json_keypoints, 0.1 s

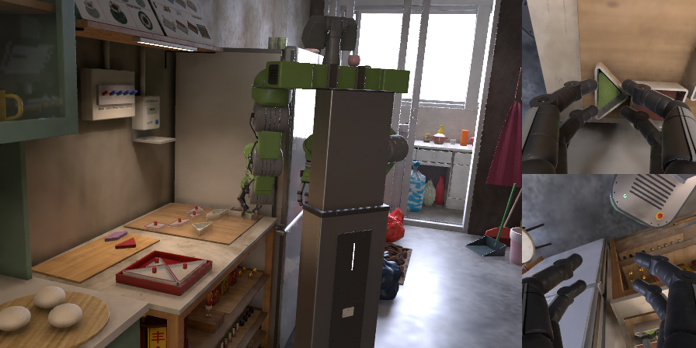R 326 -147 109, 0 0 -100, -46 89 0, 60, tips 18 -38 147, 18 37 147, -18 37 147, -18 -38 147. L 485 59 54, 0 0 -100, 69 72 0, 27, tips 19 22 146, 18 -21 147, -18 -21 147, -18 22 146. Base. Camera -1296 929 616, 87 -45 -20, -45 -89 5
{"right": {"points": [326.3, -147.1, 229.2, 344.5, -182.2, 109.1, 308.2, -111.3, 109.3], "thumb": [18.4, -38.3, 146.7], "index": [18.4, 37.4, 146.8], "middle": [-18.4, 37.4, 146.8], "ring": [-18.4, -37.7, 146.8]}, "left": {"points": [485.1, 58.7, 173.9, 501.7, 75.6, 53.9, 468.8, 41.6, 53.9], "thumb": [18.8, 21.9, 146.3], "index": [18.4, -21.5, 146.6], "middle": [-18.4, -21.1, 146.5], "ring": [-18.4, 22.4, 146.3]}, "base": [0.0, 0.0, 0.000]}

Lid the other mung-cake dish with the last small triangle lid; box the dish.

{"right": {"points": [326.2, -146.8, 229.3, 344.4, -182.3, 109.2, 307.9, -110.9, 109.4], "thumb": [18.4, -38.1, 146.7], "index": [18.4, 37.8, 146.8], "middle": [-18.4, 37.8, 146.8], "ring": [-18.4, -38.0, 146.8]}, "left": {"points": [497.0, 84.8, 188.2, 516.4, 104.7, 68.2, 477.6, 64.6, 68.3], "thumb": [18.8, 26.0, 146.3], "index": [18.4, -25.9, 146.6], "middle": [-18.4, -25.9, 146.5], "ring": [-18.4, 25.4, 146.3]}, "base": [-0.1, 0.0, 0.000]}
